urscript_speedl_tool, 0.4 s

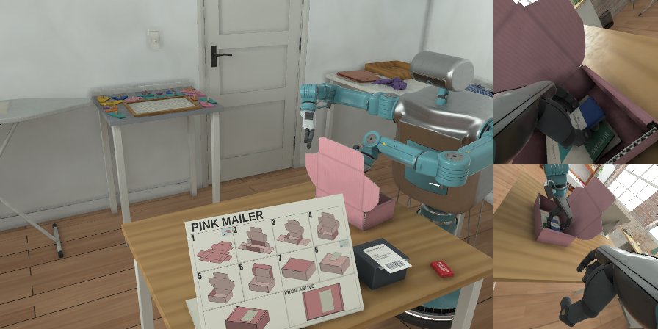R 263 661 1692, 0 100 0, -16 0 -99, 38, tips 16 10 114, 15 82 114, 6 44 74. L 371 760 1429, 0 100 0, 82 0 58, 46, tips 16 -18 124, 21 -78 125, 4 -79 125. Base. Camera 801, 1 41 91, 100 -1 0

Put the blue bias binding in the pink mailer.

speedl(in_tool([0.000, 0.000, 0.000, 0.00, 0.00, 0.00]), a=5) # right
rq_move(155) # right
set_thumb([0.000, 0.000, 0.000]) # right
set_index([0.000, 0.000, 0.000]) # right
set_middle([0.000, 0.000, 0.000]) # right
speedl(in_tool([0.000, 0.000, 0.013, 0.00, 0.00, 0.00]), a=5) # left
rq_move(173) # left
set_thumb([0.000, 0.000, 0.000]) # left
set_index([0.000, 0.000, 0.000]) # left
set_middle([0.000, 0.000, 0.000]) # left
set_base([0.000, 0.000, 0.000])
